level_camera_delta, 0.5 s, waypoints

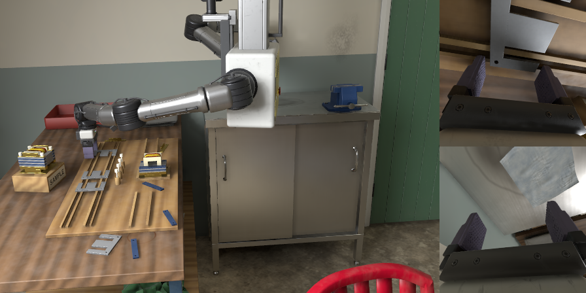R 176 421 2413, 0 100 0, -16 0 -99, 94. L -544 671 1798, 0 100 0, 9 0 -100, 78. Base. Camera 703, -1 35 94, 100 2 0

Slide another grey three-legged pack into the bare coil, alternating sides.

R500500500 L499499499500501501454 B500500500
